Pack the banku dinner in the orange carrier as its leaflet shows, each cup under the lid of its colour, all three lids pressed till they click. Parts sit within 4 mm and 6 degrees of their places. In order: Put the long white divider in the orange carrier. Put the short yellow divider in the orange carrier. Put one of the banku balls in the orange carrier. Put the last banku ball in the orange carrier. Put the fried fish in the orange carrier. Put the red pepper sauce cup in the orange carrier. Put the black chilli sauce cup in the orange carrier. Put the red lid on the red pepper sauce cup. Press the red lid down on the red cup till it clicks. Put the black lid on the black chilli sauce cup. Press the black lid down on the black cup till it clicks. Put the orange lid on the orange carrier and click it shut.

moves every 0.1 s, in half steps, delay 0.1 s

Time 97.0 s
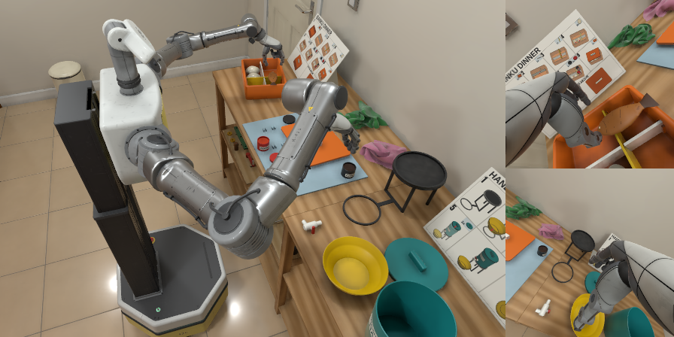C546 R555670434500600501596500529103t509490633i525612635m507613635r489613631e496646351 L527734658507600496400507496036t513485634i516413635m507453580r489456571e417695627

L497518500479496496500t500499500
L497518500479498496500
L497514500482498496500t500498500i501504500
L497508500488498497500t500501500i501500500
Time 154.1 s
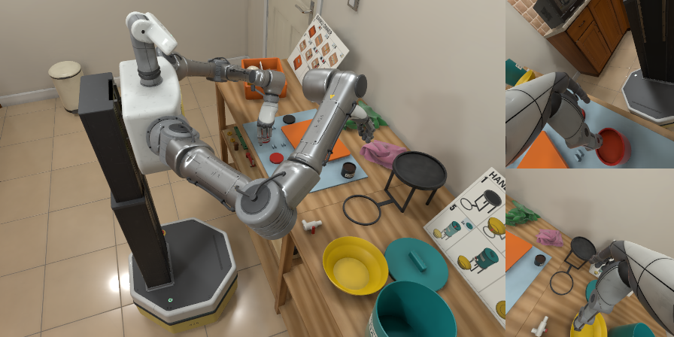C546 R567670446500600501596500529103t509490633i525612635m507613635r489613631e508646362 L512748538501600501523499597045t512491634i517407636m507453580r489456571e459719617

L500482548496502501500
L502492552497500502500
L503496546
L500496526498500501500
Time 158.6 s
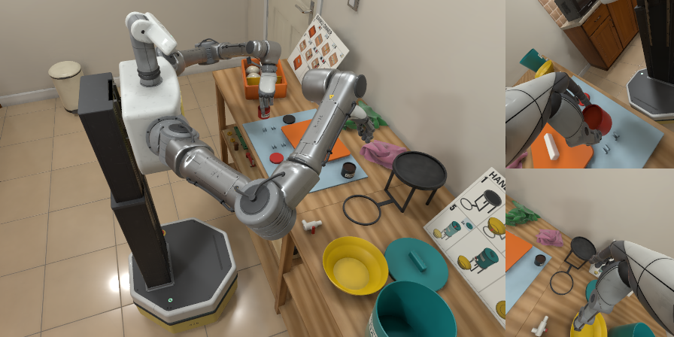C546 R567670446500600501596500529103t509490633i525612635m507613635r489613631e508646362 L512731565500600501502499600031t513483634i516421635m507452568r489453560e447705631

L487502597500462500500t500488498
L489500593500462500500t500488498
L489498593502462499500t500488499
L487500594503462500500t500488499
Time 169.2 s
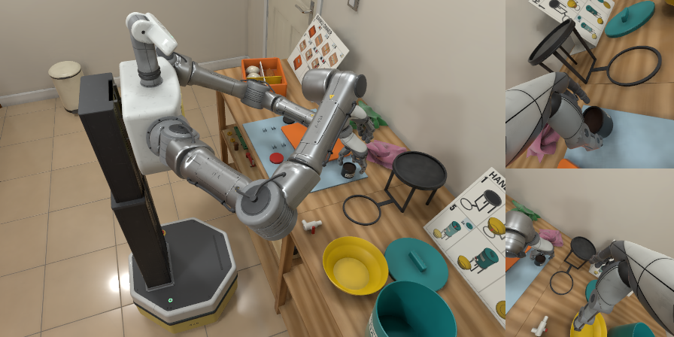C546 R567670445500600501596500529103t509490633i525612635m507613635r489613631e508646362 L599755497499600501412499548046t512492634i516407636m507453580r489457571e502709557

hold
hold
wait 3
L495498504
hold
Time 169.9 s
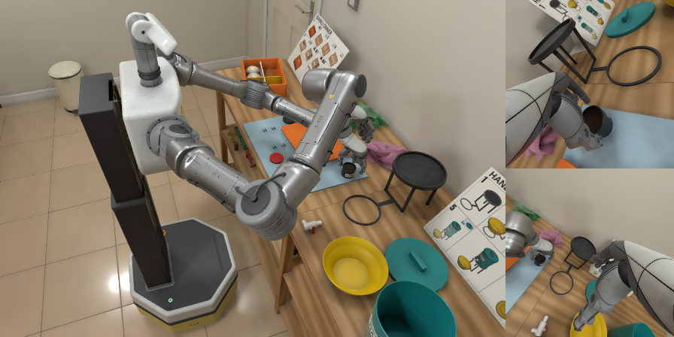C546 R567670445500600501596500529103t509490633i525612635m507613635r489613631e508646362 L599755497499600500412499548046t512492634i516407636m507453580r489457571e502710557

hold
hold
L496496501502500499500t500496500i500502500
L496494501t501495500i500504500
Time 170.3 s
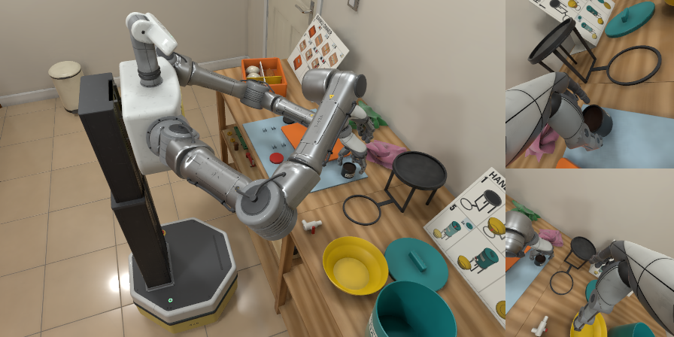C546 R567670446500600501596500529103t509490633i525612635m507613635r489613631e508646362 L598755498499600500412500548046t512492634i516407636m507453580r489457571e502710558

hold
Lt500497500i500504500
Lt500497500i500504500
Li500505500
Li500505500
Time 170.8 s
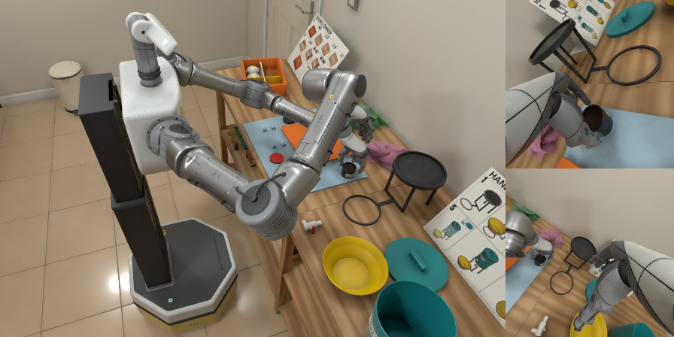C546 R567670446500600501596500529103t509490633i525612635m507613635r489613631e508646362 L598754498500600501412500548037t513486634i516412636m507453580r489457571e502710558

Lt500498500i500505500
Li500506500
Lt500498500i500506500
Lt500501500i500501500
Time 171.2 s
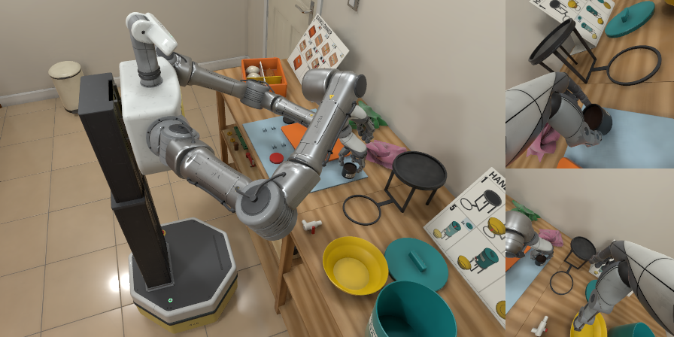C546 R567670446500600501596500529103t509490633i525612635m507613635r489613631e508646362 L598754498500600501412500548032t513485634i516420636m507453580r489457571e502710558

Lt500497500i501505499
L496498501t500491499i501509498m500500497r500499498
L496494501t501488499i501512498r500500497
L496478501t501488498i501510498m500500496r500500497
L497458500500498500500t501487498i501512498m500500497r500500497
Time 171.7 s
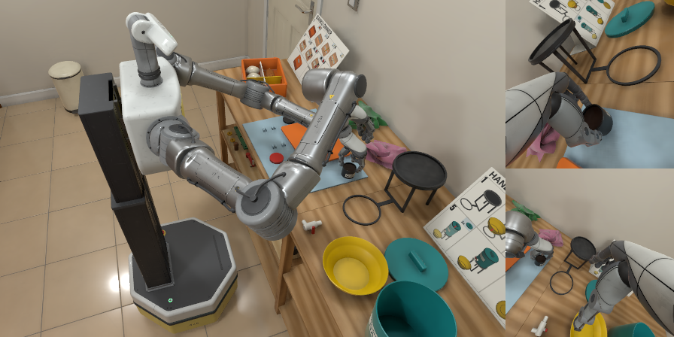C546 R567670446500600501596500529103t509490633i525612635m507613635r489613631e508646362 L598754498500600501412499548031t513484634i516421635m507453578r489456569e502710558

L497434500t501487499m500500497r500500497
L494416505t501488499m500500497r500500497e517454509
L484410522t501488499m500500497r500499497
L473420547t501488499m500500497r500499497
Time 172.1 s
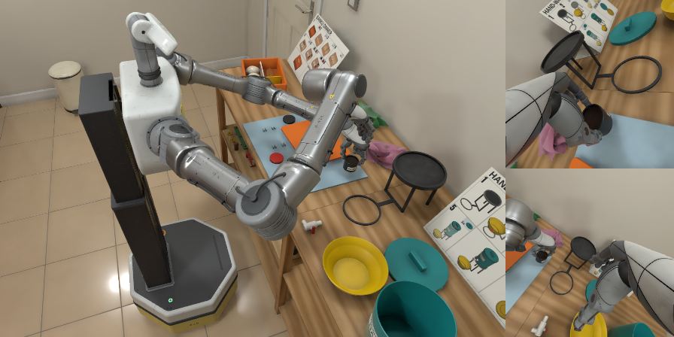C546 R567670445500600501596500529103t509490633i525612635m507613635r489613631e508646362 L598742498500600501412500547031t513484634i516421635m507453574r489456565e504704560

L463446572t501488499m500500497r500499497
L458474592501502502500t501487498m500500497
L455492601t501487498m500499497r500499498
L455500601t501488498
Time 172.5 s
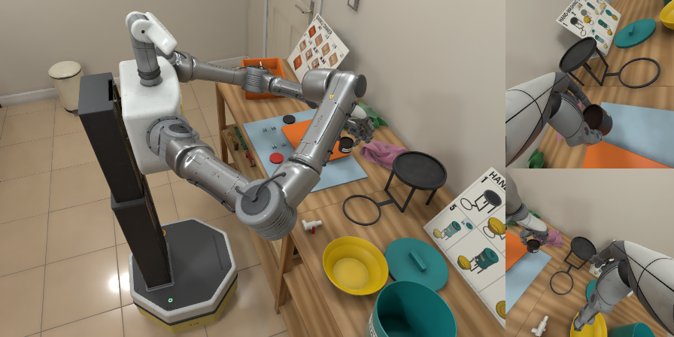C546 R567670446500600501596500529103t509490633i525612635m507613635r489613631e508646362 L591730511501600501412500547031t513484634i516421635m507453570r489455562e501703575

L452504601t500488499m500499499r499498499
L449504601t501488499
L448502602t501488499
L448500602t501487499e446502578
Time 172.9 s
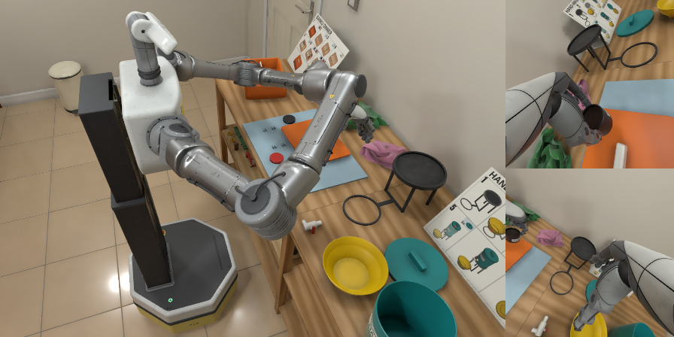C546 R567670446500600501596500529103t509490633i525612635m507613635r489613631e508646362 L582730533500600501412500548031t513484634i516421635m507451568r489453560e491707593

L448500602t501488499
L449498601t501488498
L451500599t501488498
L450502598t501488498
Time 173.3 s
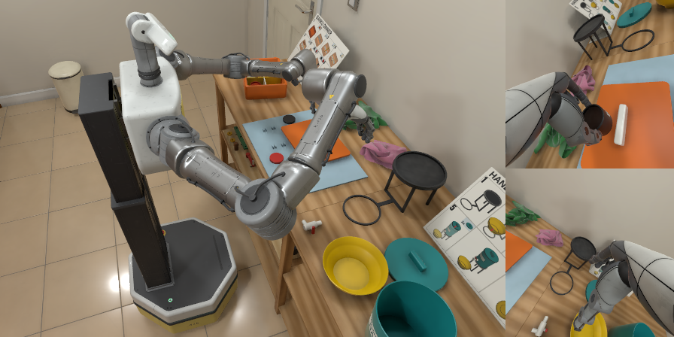C546 R567670446500600501596500529103t509490633i525612635m507613635r489613631e508646362 L571730554500600501412500548031t513484634i516421635m507451568r488453560e478708609

L448502599498502501500t501488499
L448502599t500488499
L452500601t500488499
L455500601t501487499
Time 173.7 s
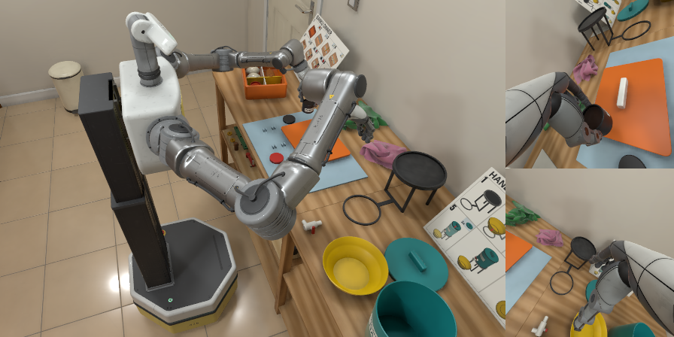C546 R567670446500600501596500529103t509490633i525612635m507613635r489613631e508646362 L561731575500600501413500549031t513484634i516421635m507451568r488453560e463707622

L457500600t501487498
L455498599t501487498
L451496599t500488498
L447496598t500488499
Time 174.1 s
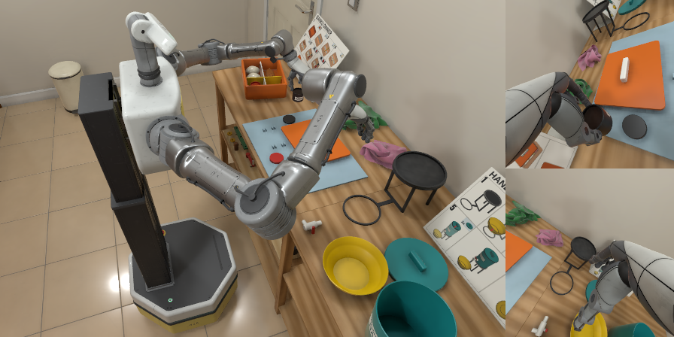C546 R567670446500600501596500529103t509490633i525612635m507613635r489613631e508646362 L552731597500600501413500549031t513484634i516421635m507451568r488453560e449704631

L448498596t500488499
L450500595t500488499
L450500598t500487498
L450498598501502502500t500487498
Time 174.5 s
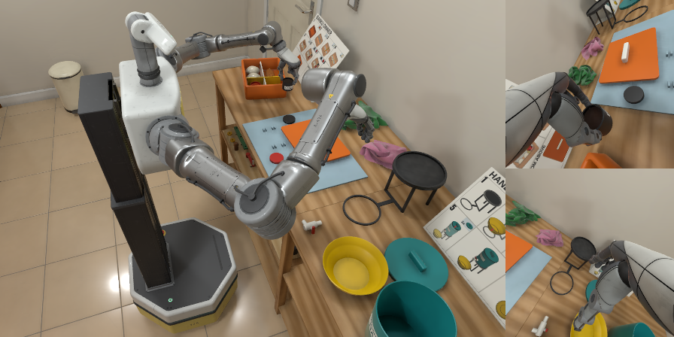C546 R567670446500600501596500529103t509490633i525612635m507613635r489613631e508646362 L541731618500600500413500549031t513484634i516421635m507451568r488453560e435700637

L455498589t500487498
L463498572t500488499
L476498547t500488499
L486498524t500488499
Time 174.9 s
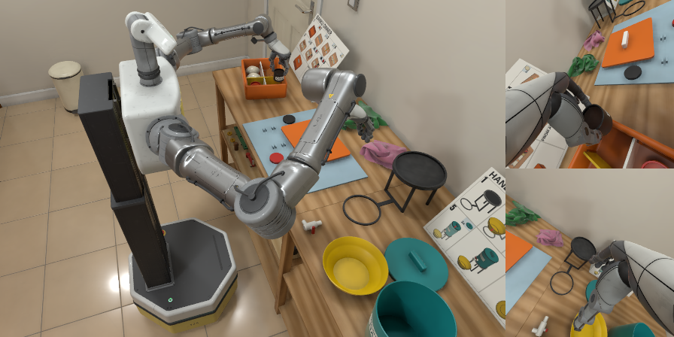C546 R567670446500600501596500529103t509490633i525612635m507613635r489613631e508646362 L532731637500600501413500550031t513484634i516421635m507451568r488453560e426695639

L491498515t500487498
L490498513t500487498
L490498516t500487498
L491496515t500488499
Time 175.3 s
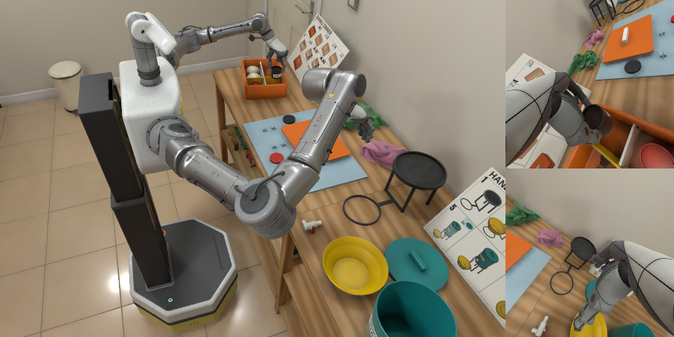C546 R567670446500600501596500529103t509490633i525612635m507613635r489613631e508646362 L529731642500600501413499550031t513484634i516421635m507451568r488453560e425695640

L493496508t500488499
Lt500488499
Lt500487498
Lt500487498
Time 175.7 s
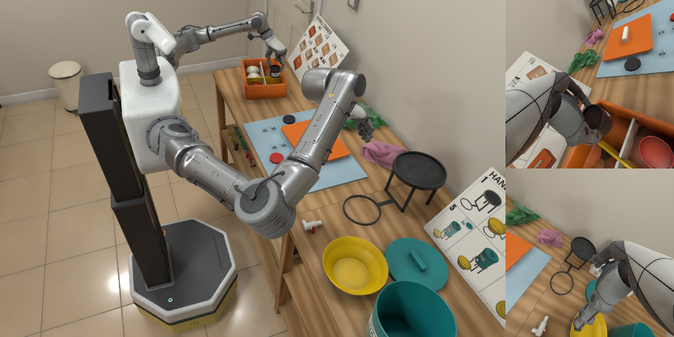C546 R567670446500600501596500529103t509490633i525612635m507613635r489613631e508646362 L528731644500600501413499549031t513484634i516421635m507451568r488453560e424694640

Lt500487498
Lt500488498
Lt500488499
L499498496t500488499
Lt500488499
Lt500487498
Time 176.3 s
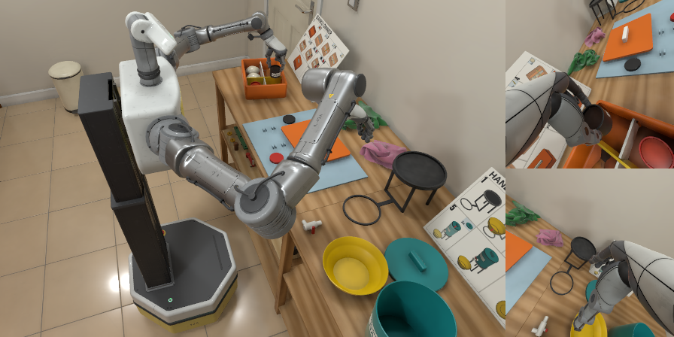C546 R567670446500600501596500529103t509490633i525612635m507613635r489613631e508646362 L528731644499600501413499550031t513484634i516421635m507451568r488453560e424694640

Lt500487498
Lt500487498
L498508497t500488499
L498526497t500488499
L496542498t500488498
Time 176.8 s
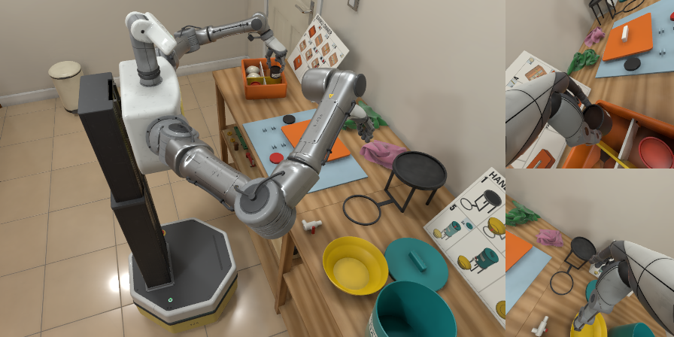C546 R567670446500600501596500529103t509490633i525612635m507613635r489613631e508646362 L528733644500600501413499549031t513484634i516421635m507451568r488453560e424695640

L496550498t500487498
L497550500t500487498
L497550500t500488499
L497546500t500488499
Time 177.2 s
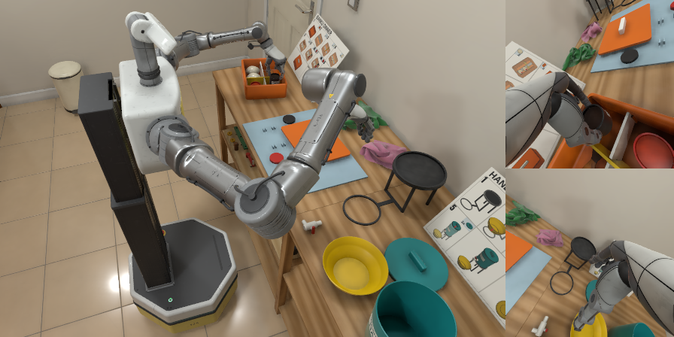C546 R567670446500600501596500529103t509490633i525612635m507613635r489613631e508646362 L528744644499600501413499549031t513484634i516421635m507451568r488453560e423700639

L499534498t500488498
L499524498t500487498
L498518497t500487498
L497512500t500488499
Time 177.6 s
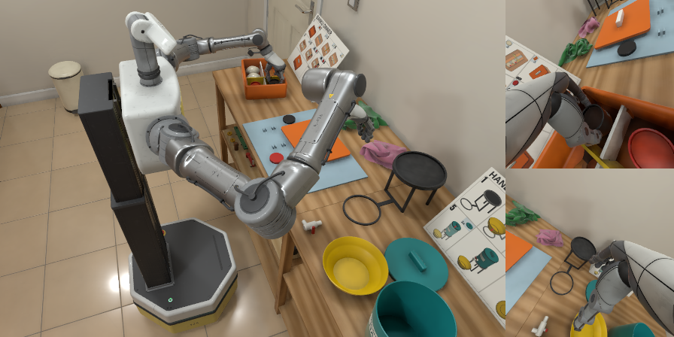C546 R567670446500600501596500529103t509490633i525612635m507613635r489613631e508646362 L528752644499600501413499550031t513484634i516421635m507451568r488453560e423704637

L497504500t500488499
Lt500488499
Lt500487498
Lt500487498
Lt500494499i501506499
L500498497t500501500i500501500
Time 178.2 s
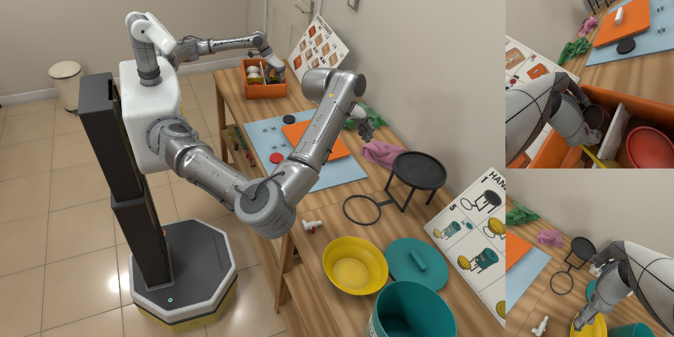C546 R567670446500600501596500529103t509490633i525612635m507613635r489613631e508646362 L528753644500600501413499549031t513484634i516421635m507451568r488453560e423705637

Li500499500
hold
L498490501t500501500i500499500
L498476501
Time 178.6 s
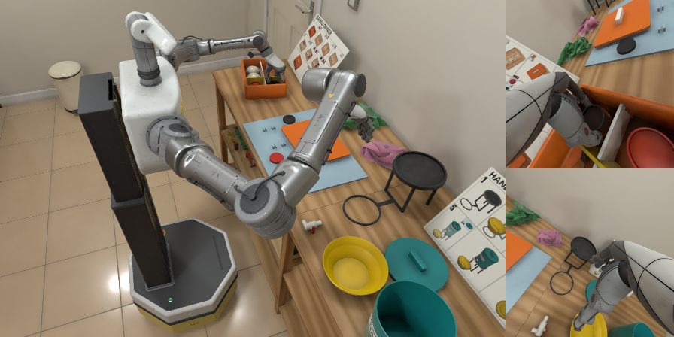C546 R567670446500600501596500529103t509490633i525612635m507613635r489613631e508646362 L528753644499600501413499549034t513486634i516420636m507451568r488453560e423705637

L500456500
L499436498t500499500i500499500m500500501r500501501
L499432498t500498500i500497500m500501506r500502505
L500440497498500501500t500497500r501503507
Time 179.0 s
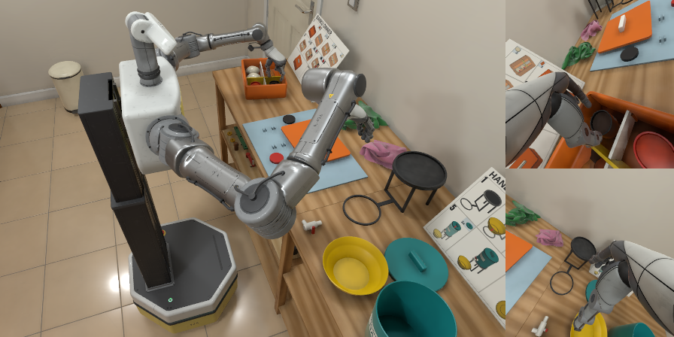C546 R567670446500600501596500529103t509490633i525612635m507613635r489613631e508646362 L529743644500600501413499549034t513486634i516419636m507452568r488454561e424701638

L499458498t500497500m500500506r501502507
L499478498m500500506r500501505
Lm500501506r500500504
Lt500499500
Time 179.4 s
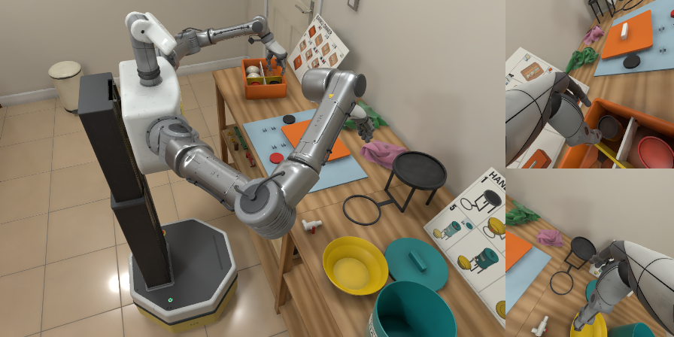C546 R567670446500600501596500529103t509490633i525612635m507613635r489613631e508646362 L529736644499600500413499549032t513483634i516416636m507453577r489456569e424697639

hold
L497498492t499503500i500496500
L497498480500504500500t499507500i500492500
L497498467500510500500t498510500i500490500
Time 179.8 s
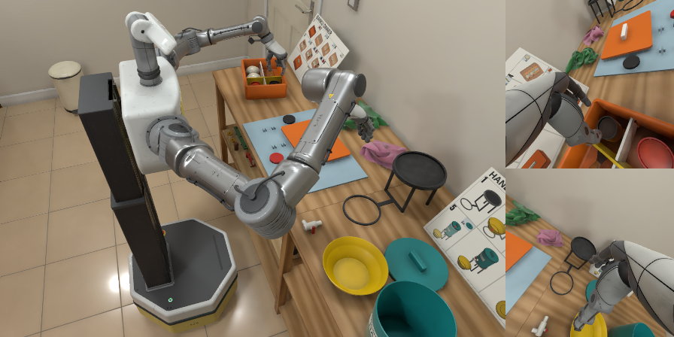C546 R567670446500600501596500529103t509490633i525612635m507613635r489613631e508646362 L529736643499600500413499550034t513484634i516414636m507453580r489456571e424697639

L497498457499514498500
L497498438499518498500
L497498416500524500500
L498498400500530500500
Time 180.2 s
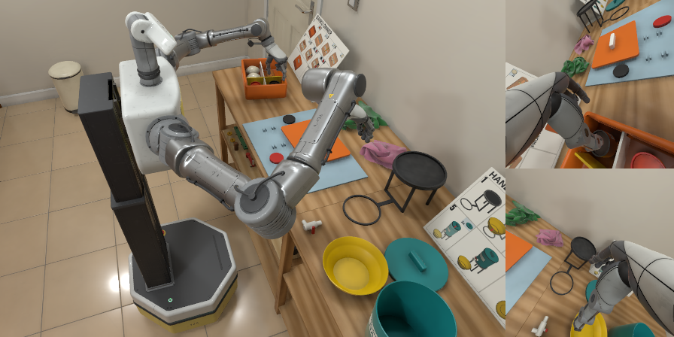C546 R567670446500600501596500529103t509490633i525612635m507613635r489613631e508646362 L528736632500600500420499560047t511493634i516406636m507453580r489456571e424698639

L500498393499532498500
L498498390499534498500
L495498387497534500500
L494496388497532500500
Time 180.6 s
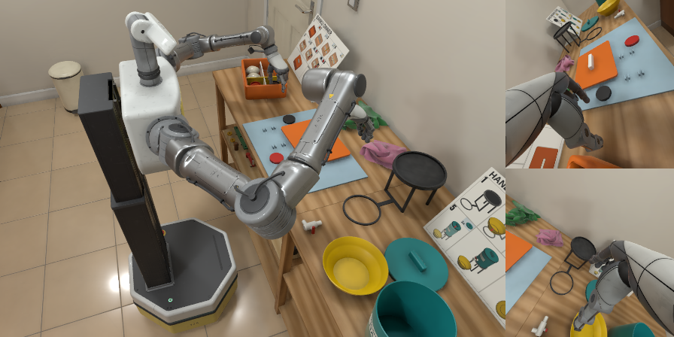C546 R567670446500600501596500529103t509490633i525612635m507613635r489613631e508646362 L528736609501600501437500577047t511493634i516406636m507453580r489456571e428701637

L492496389497532500500
L495496390497534500500
L498498390497534500500
L499498392497532500500
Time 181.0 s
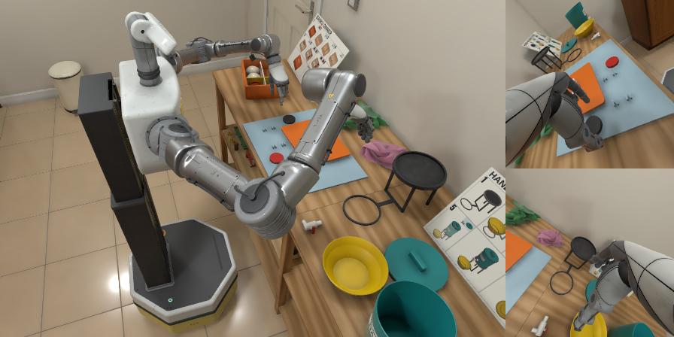C546 R567670446500600501596500529103t509490633i525612635m507613635r489613631e508646362 L527735585501600500458501591047t511493634i516406636m507453580r489456571e437705634

L494498392498532501500
L494498392499532498500
L496500388499532498500
L496500388497532500500
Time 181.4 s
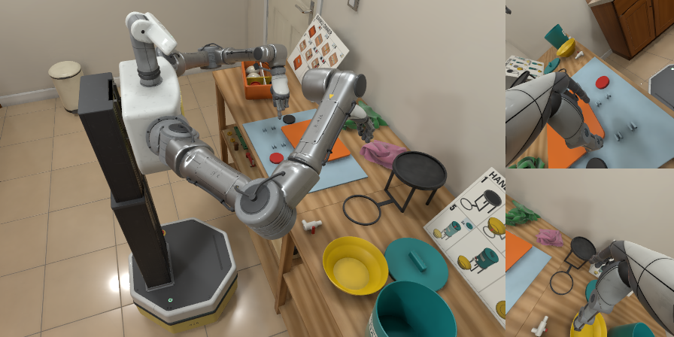C546 R567670446500600501596500529103t509490633i525612635m507613635r489613631e508646362 L527735561501600499481501598047t511493634i516406636m507453580r489456571e450709628

L498498390497532500500
L496498391497534500500
L498498390497534500500
L497510398498530501500
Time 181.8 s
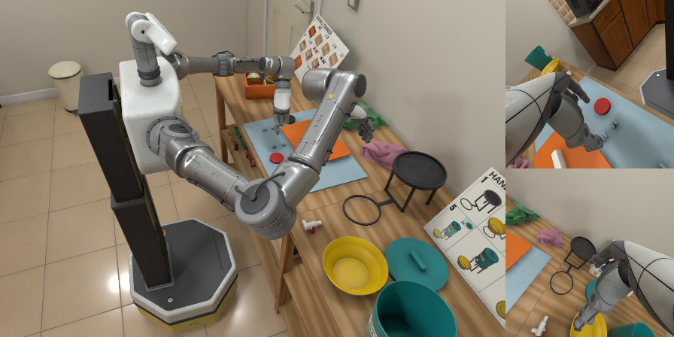C546 R567670446500600501596500529103t509490633i525612635m507613635r489613631e508646362 L527736537500600498506502600047t511493634i516406636m507453580r489456571e466712617

L495528410498526501500
L496540437499518498500
L497544470499510498500
L497536492
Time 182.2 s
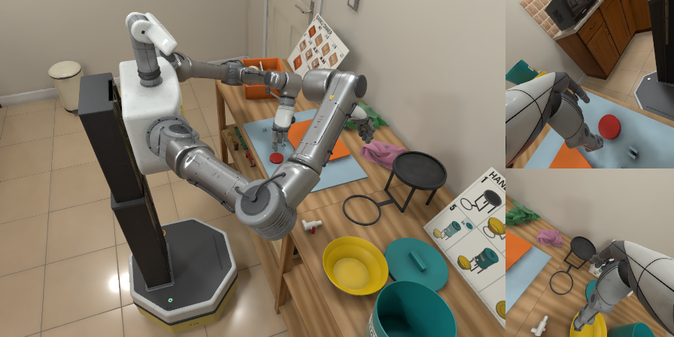C546 R567670445500600501596500529103t509490633i525612635m507613635r489613631e508646362 L527742520499600498523502597047t511493634i516406636m507453580r489456571e477715605

L496516501
hold
hold
hold
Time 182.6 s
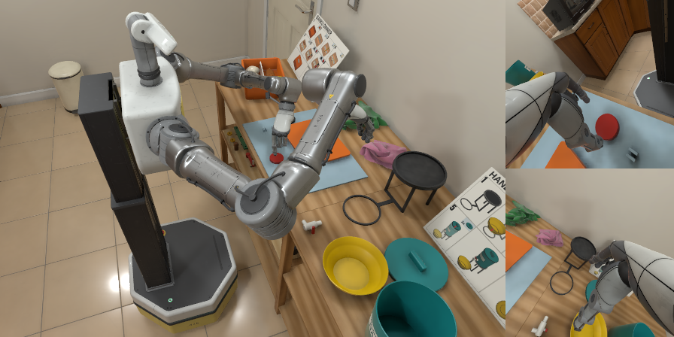C546 R567670446500600501596500529103t509490633i525612635m507613635r489613631e508646362 L526746519499600497523503597047t511493634i516406636m507453580r489456571e476718604

hold
hold
L498500504
L498500504
hold
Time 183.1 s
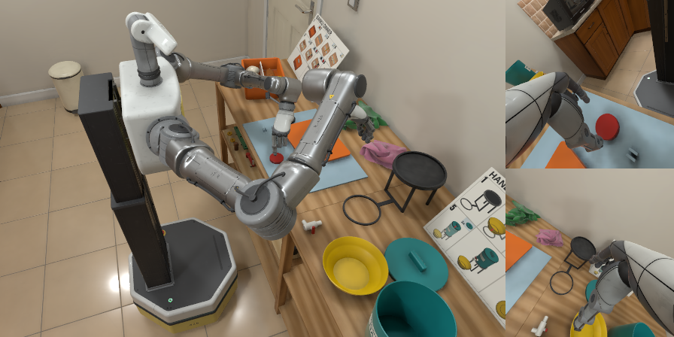C546 R567670446500600501596500529103t509490633i525612635m507613635r489613631e508646362 L526746520499600497523503597047t511493634i516406636m507453580r489456571e476718604

L497498502
hold
L497502502
L497520500
L497540500499500498500
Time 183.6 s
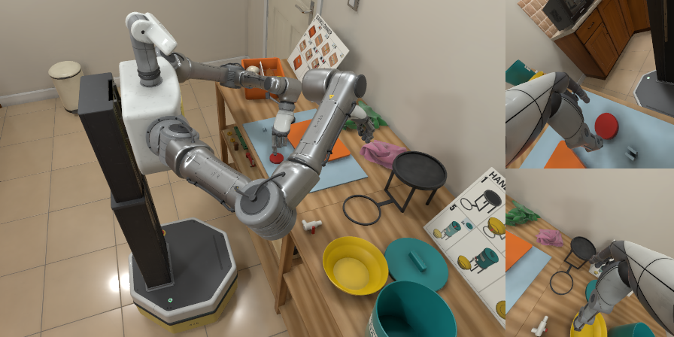C546 R567670446500600501596500529103t509490633i525612635m507613635r489613631e508646362 L526747520500600497523503597047t511493634i516406636m507453580r489456571e476718604

L497548500
L497548500
L496542498
L495534497
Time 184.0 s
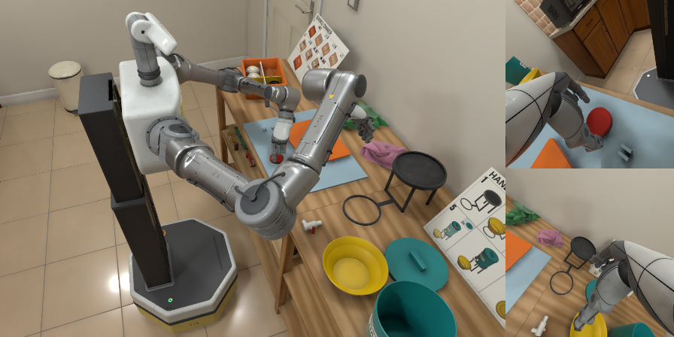C546 R567670446500600501596500529103t509490633i525612635m507613635r489613631e508646362 L526757519500600497523503597047t511493634i516406636m507453580r489456571e473723603

L496518498
hold
L498500501
hold
Li500501500
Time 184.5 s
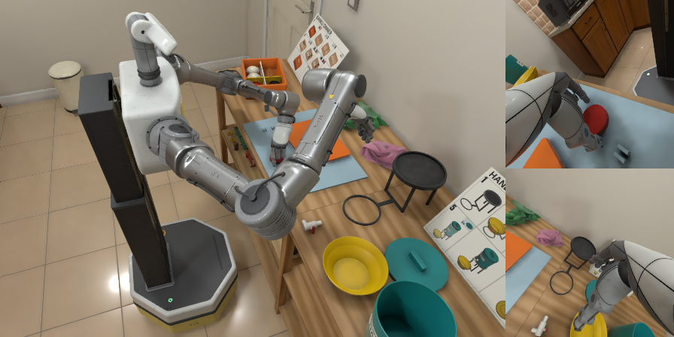C546 R567670446500600501596500529103t509490633i525612635m507613635r489613631e508646362 L526761519500600497523503597047t511493634i516406636m507453580r489456571e472725602

Lt500497500i500504500
L498498501
Lt500497500i500504500
Lt500497500i500504500
L498502501i500504500
Lt500498500i500505500
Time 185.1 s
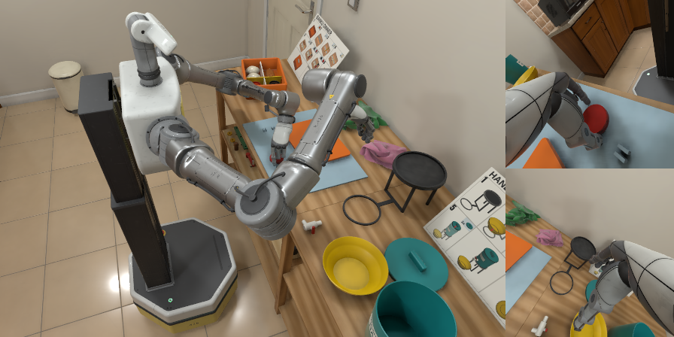C546 R567670446500600501596500529103t509490633i525612635m507613635r489613631e508646362 L526761519500600497523503597041t512490634i516411636m507453580r489456571e472725602

Lt500498500i500505500
Li500505500
Li500502500
Lt500498500i501504500
L497500502500500500500t500493500i501509499m500500497r500500497
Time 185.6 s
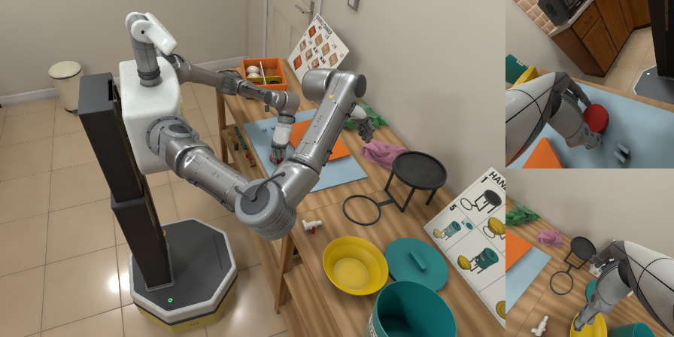C546 R567670446500600501596500529103t509490633i525612635m507613635r489613631e508646362 L526762519500600497523503597038t512489634i516416636m507453580r489456571e472725602

Lt500488499i501513498
Lt501488499m500500496r500500497
L498496501t501486499i501513498m500500497r500500497
L498484501t501486499m500500497r500500497
